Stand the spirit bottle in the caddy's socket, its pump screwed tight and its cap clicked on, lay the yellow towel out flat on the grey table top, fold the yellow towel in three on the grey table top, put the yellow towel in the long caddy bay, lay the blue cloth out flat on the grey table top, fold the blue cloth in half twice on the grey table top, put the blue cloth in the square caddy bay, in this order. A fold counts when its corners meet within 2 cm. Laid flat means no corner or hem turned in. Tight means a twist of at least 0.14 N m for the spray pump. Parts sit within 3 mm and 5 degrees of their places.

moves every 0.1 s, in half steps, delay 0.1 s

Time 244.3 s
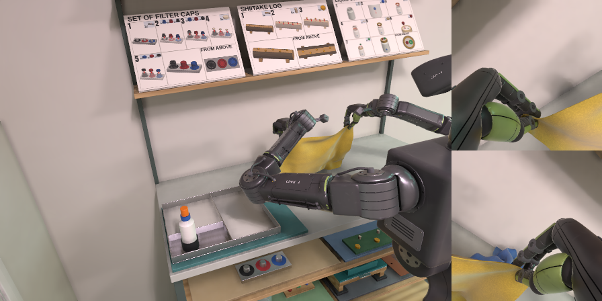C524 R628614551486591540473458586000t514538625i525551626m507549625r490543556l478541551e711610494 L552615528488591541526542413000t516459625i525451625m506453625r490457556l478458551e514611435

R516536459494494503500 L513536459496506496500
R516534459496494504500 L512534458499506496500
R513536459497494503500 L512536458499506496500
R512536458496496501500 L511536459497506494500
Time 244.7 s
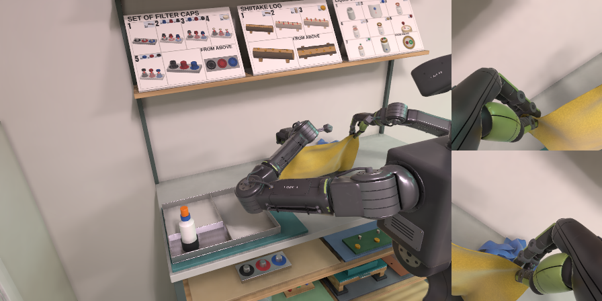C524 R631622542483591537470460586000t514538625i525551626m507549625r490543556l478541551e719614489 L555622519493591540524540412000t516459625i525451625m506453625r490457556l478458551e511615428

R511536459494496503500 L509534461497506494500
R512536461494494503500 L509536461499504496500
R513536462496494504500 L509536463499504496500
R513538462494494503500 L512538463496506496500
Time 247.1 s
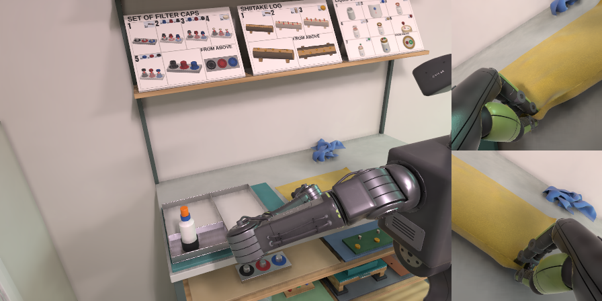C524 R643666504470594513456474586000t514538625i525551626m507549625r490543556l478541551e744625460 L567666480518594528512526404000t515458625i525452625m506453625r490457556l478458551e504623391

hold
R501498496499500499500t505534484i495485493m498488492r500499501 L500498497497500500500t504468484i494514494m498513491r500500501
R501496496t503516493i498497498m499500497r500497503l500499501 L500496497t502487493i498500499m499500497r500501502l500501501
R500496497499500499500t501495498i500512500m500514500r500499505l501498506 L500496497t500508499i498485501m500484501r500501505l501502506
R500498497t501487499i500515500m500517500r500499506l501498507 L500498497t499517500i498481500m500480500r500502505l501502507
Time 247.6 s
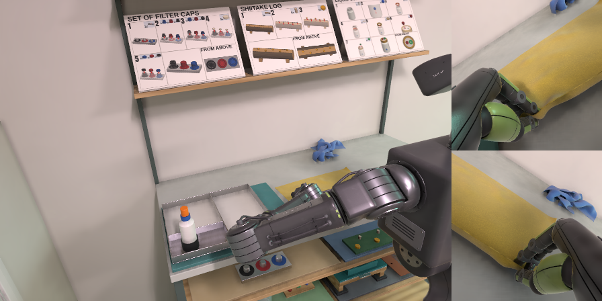C524 R643666503470595512455475586000t514538625i525552626m506551625r490542557l478541551e744625461 L567666480518595527512525404000t516458624i527451625m506451625r490457557l478459551e504623391

R502500490497498500500t501483500i499517500m500518501r500499504 L503498492497502500500t498521501i498482499m501480501r500501504l500501506
R505500482494496500500t500489501i499509500m500509501r500500502l500500504 L506498483494504497500t499513501i499490500m500490500l500500504
R509498475489494497500t500497501m500502501r500500502l500500502 L508498473490506496500t500504500i500497500m500498500r500500502l500500502
R512498472485492496500t500499500i500501499m500501500 L508498468485508496500t500501500i500499500m500499500r500500502
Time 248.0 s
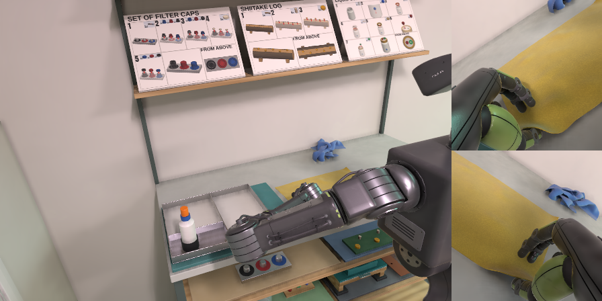C524 R644666501471595510454477586030t515524624i524569626m506570625r490541563l479539559e745624460 L567666478519595524511523403031t515476624i523430625m506430625r490459562l479461559e503622391

R510494476483490494500i500501500r500500502 L506494469482510495500r500500502
R509488483480490494500t500497500i500502500m500502500 L502488476480512494500t500502500i500498500m500498500r500500502
R510472490482488493500t500498500i500502500r500499501 L496474484482512495500
R513460496485488493500t500497500i500502500m500502500r500499501 L490462490483510497500t500502500i500498500m500498500r500501501
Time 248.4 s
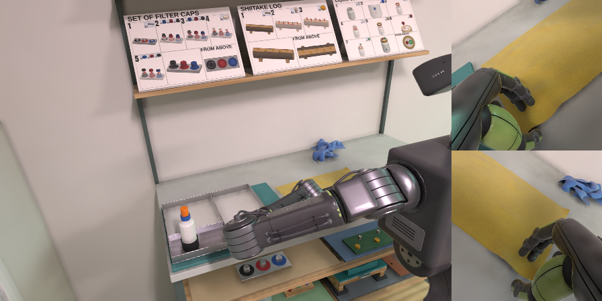C524 R646665496474597496448490585033t515523624i524571626m506571625r490541565l479539560e747619461 L569665471524597511505510401034t515477624i524429625m506429625r490459565l479461560e502617389

R511454497489490494500i500502500 L489456494487510498500r500501501
R510456502493494498500t500498500i500502500m500502500 L487456498493508498500t500502500i500498500m500498500
R510458504497496500500 L487456501
R510460507499496499500t500499500i500502500m500502500 L486458503499502499500t500502500i500498500m500498500
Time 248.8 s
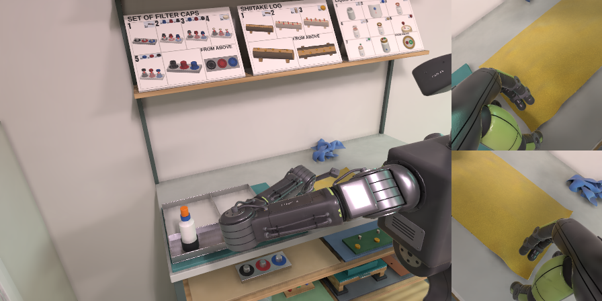C524 R649657495479597486442499581038t515520624i524573625m506573625r490540566l479539560e748612463 L566657470526597500498501400038t515479624i524427625m506427625r490460566l479461560e500611389

R510462507t500499500i500501500 L487462504499504499500i500499500
R508466509500498500500t500499500i500501500 L487466504i500499500
R506472509 L490474504500502500500
R504478507500498500500 L493480504
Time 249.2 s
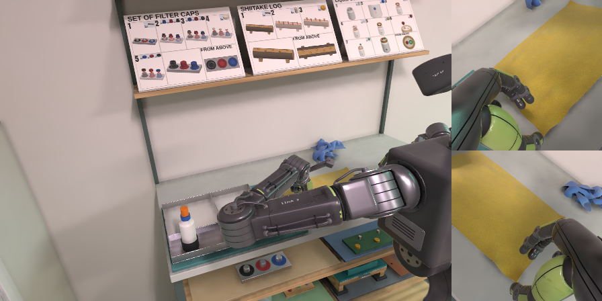C524 R651649497480597485440500580040t515519624i524575625m506575625r490540566l479539560e749609463 L563649470526596499496500400041t515481624i524425625m506425625r490460566l479461560e499607389

hold
R501496501
hold
hold
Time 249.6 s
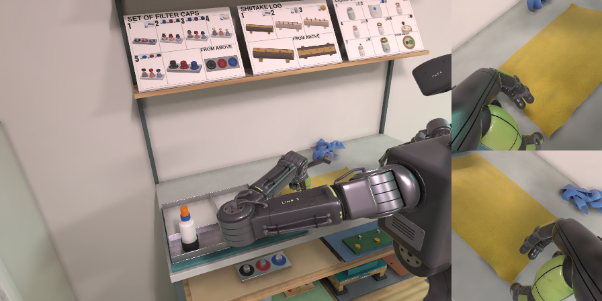C524 R651646498480597484439500579041t515519624i524575625m506575625r490540566l479539560e749608463 L562646471526596499495500400041t515481624i524425625m506425625r490460566l479461560e499606389

hold
hold
hold
R500500500
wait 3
R482498493501500499500 L496496513500498503500
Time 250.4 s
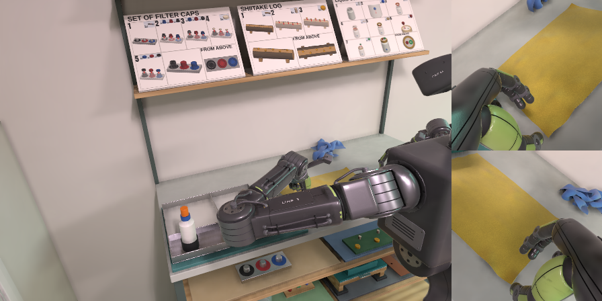C524 R651646498480597484439500579041t515519624i524575625m506575625r490540566l479539560e748608463 L562646471526596499495500400041t515481624i524425625m506425625r490460566l479461560e499606389

R461498485503502494500t500501500 L491496528501496507500t500499500m500501500e502506531
R441496479506504492500t501506500i500497500m500498500r500500499l500500499 L485494542500494511500t501495500i500503500m500503500r500500499l500500499
R425496475507506490500t500502500r499500500l501500500 L484494552498492513500t500498500r500499500l501500500
R411496469509506489500t501506499i500497499m500497499l500500499 L481494561500490514500t501494499i500503499m500503499r500500499l500500499
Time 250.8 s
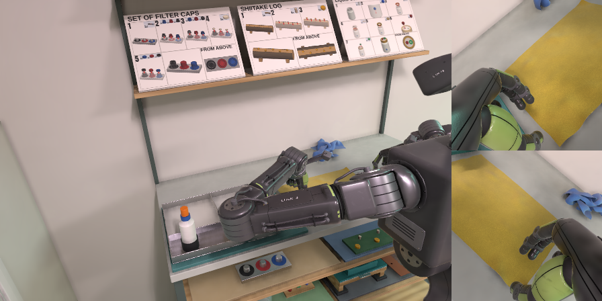C524 R642646495484598488441500581037t515522624i524573625m506574625r490540565l479539559e741614471 L560646478520598499499499400037t515478624i524426625m506427625r490460566l479461559e499608394

R403496466510506487500t500499500i500498500m500498500r500500501l500500501 L481494566501490516500t500501500i500501500m500501500r500500501l500500501
R400496466510506487500t500503500r500501500l500500499 L482494565500490517500t500497500i500502500m500502500r500501500l500500499
R400498466509506486500t500499501i500499501m500498501l500500501 L485496559500490517500t500500501r500500501l500500501
R402498467509506486500t500506499i500498499m500497499r500500499l500500499e346478554 L485498556500488517500t500494499i500502499m500503499r500500499l500500499
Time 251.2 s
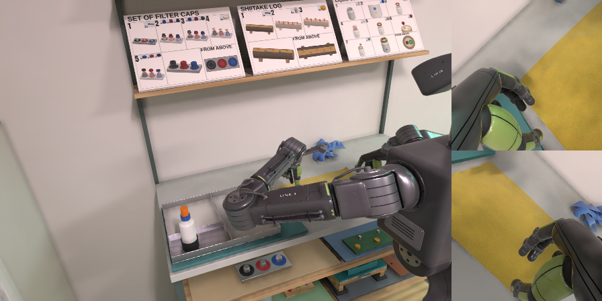C524 R621646489492600494445500583032t515524624i524571625m506572625r490540566l479539559e713624488 L555645492509600499506499400032t515476624i524429625m506429625r490460566l479461559e503612409

R400500469510506487500t500499500i500499500m500499500r500500501l500500501e358444546 L485498556501490516500t500501500i500499500m500500501r500499500l500500501
R400502471506506492500t500499500e369430532 L488500556501494510500i500500501m500500501
R399506473503506497500m500500501e380430516 L488506556i500500501r500500501
R397514471500506500500e387438501 L489516558
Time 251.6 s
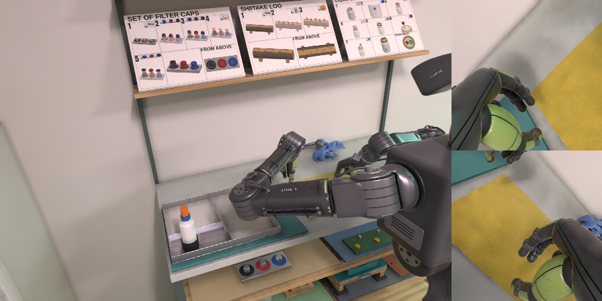C524 R599647483500600500449500586030t515525624i524570625m506570625r490540566l478539560e681615498 L551646505501600499512499401031t515476624i524429626m506430626r490459566l479461560e507613421

R396520473501504501500t500501500i500499500 L489526558501500501500t500500501m500500499
R403526477501504501500t499500500 L492536552
R413534482499506501500 L494542542t500499500i500501500
R428540486 L497544534
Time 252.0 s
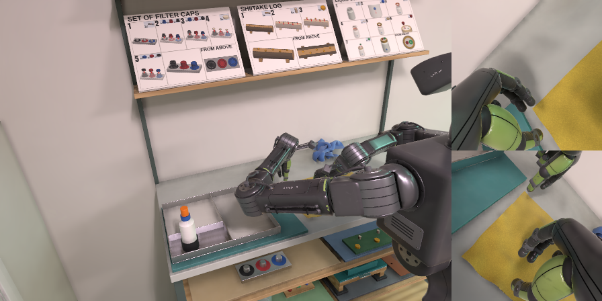C524 R577652478501600501453500588030t515525624i524569625m506570626r490541567l478539560e658607495 L549653517500600499512499401032t515476625i524430626m506430625r490460566l479461560e511615428

R445544489500502503500 L498546524
R463546494 L500544514
R477542494t501500500 L500538508
R490524496 L501522501
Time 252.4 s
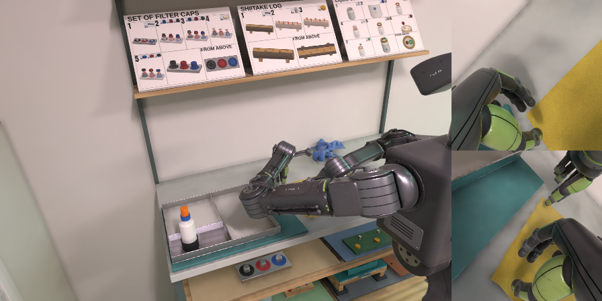C524 R566662477501600500454500589030t514524624i524569625m506570626r490541567l478539560e646611490 L547663522500600499512499401030t515475624i524431626m506430625r490460566l479461560e514620430

R499506499 L501506499
hold
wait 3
R504498499 L503496500
hold
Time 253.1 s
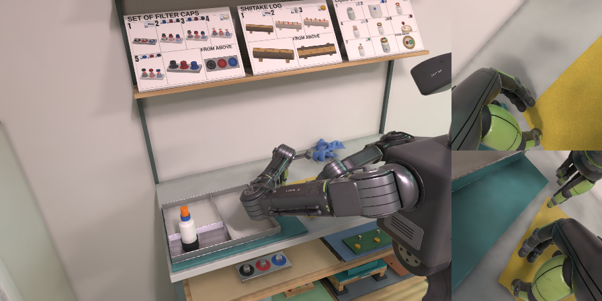C524 R565664476500600500454500589030t515524624i524569625m506570626r490541567l478539560e645613489 L547665522500600500512500401030t515475624i524431626m506430625r490460566l479461560e515621430

hold
L504496499
hold
L501498499e497494503
R503502500 L500502497
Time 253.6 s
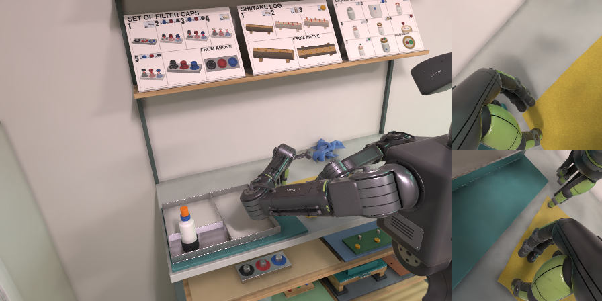C524 R565664476500600500454500589030t515524624i524569625m506570626r490541567l478539560e646613489 L548664523500600500512500401030t515475624i524431626m506430625r490460566l479461560e515621430

R501506499 L499506496
R500510500 L501508496
R500510500 L501510496
R501510501 L501508496
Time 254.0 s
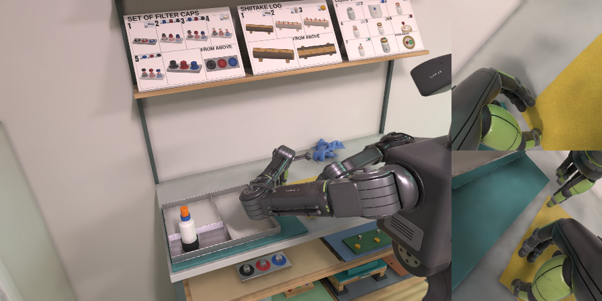C524 R565666477500600500454500589030t515524624i524569625m506570626r490541567l478539560e646614488 L547666522500600500512500401030t515475624i524431626m506430625r490460566l479461560e514621430

R501510501 L500506497
hold
hold
L503498497
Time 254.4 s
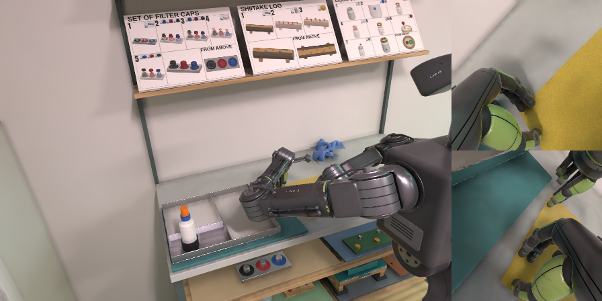C524 R564668477500600500454500589030t515524624i524569625m506570626r490541567l478539560e646615488 L547668522500600500512500401030t515475624i524431626m506430625r490460566l479461560e514622429

hold
hold
R503500497 L501500499
R503502497 L501502499
R501504499 L501504499
